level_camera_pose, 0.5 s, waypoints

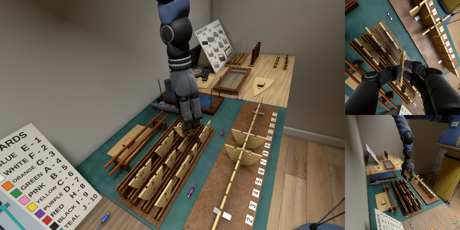R 5 345 418, 3 100 -9, 34 -10 -93, 0, tips 0 -11 176, 15 10 178, -15 9 178. Base. Camera 509, -7 59 80, 99 12 0
R501586354503600491534490407000t500500500i500500500m500500500 B500500500

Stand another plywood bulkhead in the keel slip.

R546586377498599490479490403000t500525486i500479490m500478489
